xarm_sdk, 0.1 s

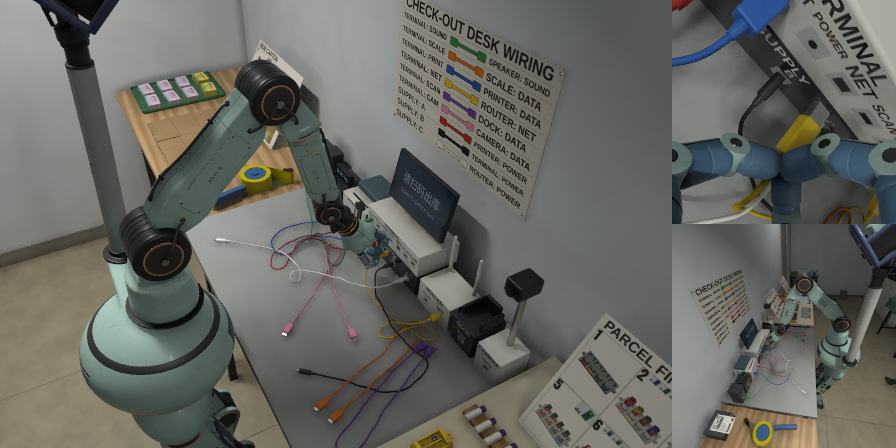R 534 -1 99, 55 -8 -83, 25 -93 26, 1, tips 0 -11 132, 7 2 129, -6 5 133. Base. Camera -78 -919 1112, 36 68 -63, 88 -47 0
arm.set_servo_cartesian([534.1, -1.1, 98.6, 162.7, -29.3, 24.0])
arm.set_gripper_position(9)
arm.move_thumb(0.0, -11.0, 131.6)
arm.move_index(7.0, 2.3, 129.4)
arm.move_middle(-6.1, 5.1, 132.9)
base.move(0.0, 0.0, 0.0)

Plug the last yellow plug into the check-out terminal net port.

arm.set_servo_cartesian([535.7, -1.4, 99.1, 162.7, -29.3, 23.7])
arm.set_gripper_position(0)
arm.move_thumb(0.0, -7.2, 128.6)
arm.move_index(4.5, 2.3, 128.4)
arm.move_middle(0.3, 0.1, 127.5)
base.move(0.2, 0.0, 0.0)
